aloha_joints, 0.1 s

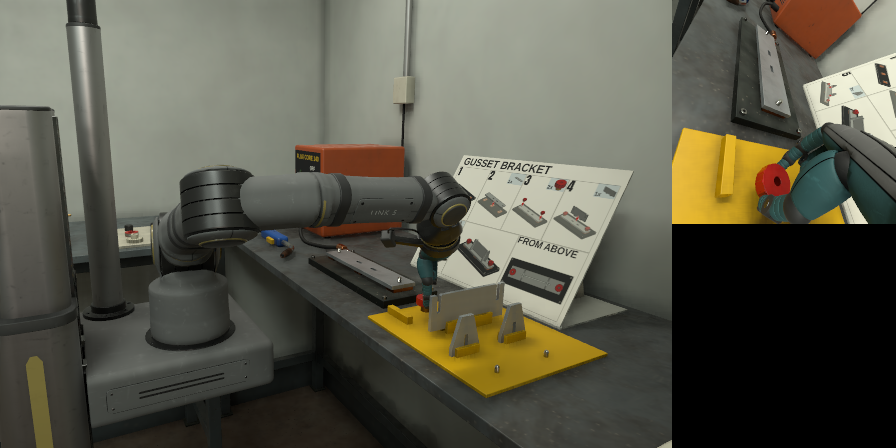R joints -81 -68 -90 100 -36 65 -60, 422 -186 41, 0 0 -100, 63 78 0, 17, tips 12 19 104, 14 59 105, 5 37 55. Torso joints 470. Base. Camera -94 -807 336, 47 86 -21, 88 -47 1
[-1.409, -1.181, -1.569, 1.740, -0.636, 1.131, -1.041, 0.21, 0.012, 0.019, 0.104, 0.014, 0.059, 0.105, 0.005, 0.037, 0.055, 0.470, 0.000, 0.000, 0.000]

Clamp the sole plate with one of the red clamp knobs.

[-1.442, -1.136, -1.494, 1.720, -0.585, 1.206, -1.032, 0.02, 0.015, 0.035, 0.100, 0.015, 0.044, 0.101, 0.005, 0.037, 0.053, 0.470, 0.000, 0.000, 0.000]
